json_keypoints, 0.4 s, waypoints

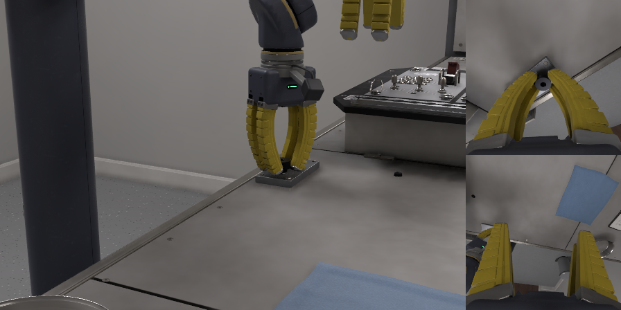R 591 -529 1030, 0 -1 -100, -20 -98 0, 110. L 478 -278 801, 1 -4 -100, -80 -60 1, 18. Camera 540 -1278 1103, -13 95 -27, 99 13 0
{"right": {"points": [591.0, -528.7, 1150.4, 604.0, -465.5, 1030.1, 578.1, -593.0, 1030.7]}, "left": {"points": [476.9, -274.0, 920.8, 462.8, -289.9, 801.1, 493.3, -267.1, 800.6]}}

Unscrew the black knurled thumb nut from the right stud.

{"right": {"points": [591.1, -528.7, 1150.3, 604.0, -465.5, 1030.0, 578.1, -593.1, 1030.6]}, "left": {"points": [478.6, -274.1, 920.4, 461.7, -285.1, 800.7, 496.1, -271.9, 800.3]}}
